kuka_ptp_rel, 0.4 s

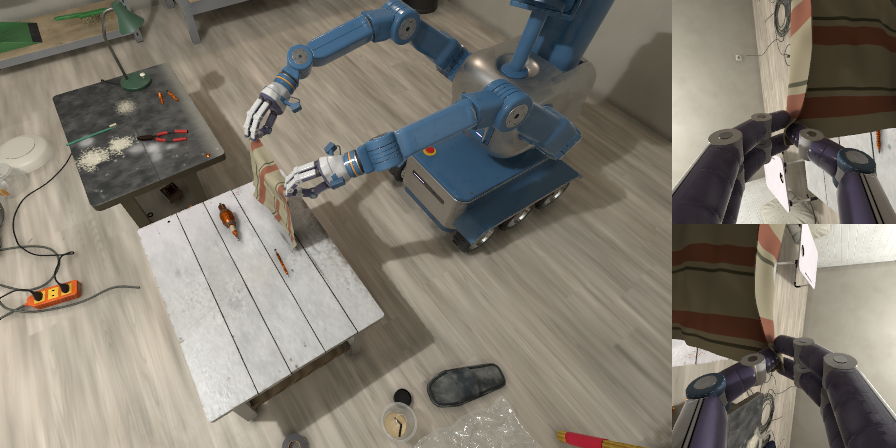R joints 133 3 53 56 -28 -66, 852 -169 581, 84 37 -41, 38 16 91, 0, tips 0 -12 144, 12 -1 146, -12 -1 146. L joints 132 -9 49 51 -23 -50, 853 53 582, 83 -37 -41, -38 16 -91, 0, tips 0 10 146, 12 -2 147, -12 -1 146. Torso joints 53. Camera 1062 589 1266, -30 -48 -83, -85 52 1

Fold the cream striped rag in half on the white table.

R: PTP_REL {A1 -6.37, A2 1.66, A3 -11.52, A4 6.05, A5 -1.39, A6 -4.58}
L: PTP_REL {A1 -7.37, A2 -0.59, A3 -13.27, A4 0.14, A5 1.98, A6 1.46}
L: GRIP(0.5)
